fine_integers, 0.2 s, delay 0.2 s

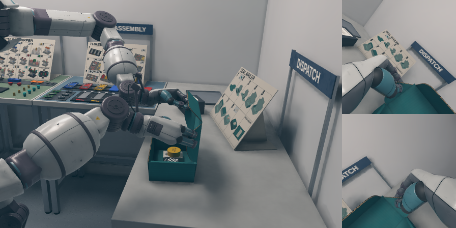R 815 -134 1038, 66 60 -45, 68 -74 0, 0, tips 21 46 152, 29 63 154, 6 64 154. L 811 153 1036, 75 -63 -21, -65 -76 0, 0, tips 21 -49 152, 29 -67 154, 5 -67 154. Base. Camera 762 -1023 1447, -1 93 -36, 100 3 4
81523,-13357,103834,-22341,-8712,-13691,0,2147,4629,15209,2917,6332,15411,596,6424,15377,81110,15333,103553,20197,-7459,16378,0,2061,-4931,15200,2868,-6657,15414,502,-6666,15444,0,0,0

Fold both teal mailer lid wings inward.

80339,-11660,103862,-23475,-7019,-14373,22,2457,6934,14308,2876,4697,14672,676,5652,14951,79791,13226,103515,21257,-5941,17179,0,2476,-7272,14239,2868,-5056,14713,700,-5584,14958,5,-14,1
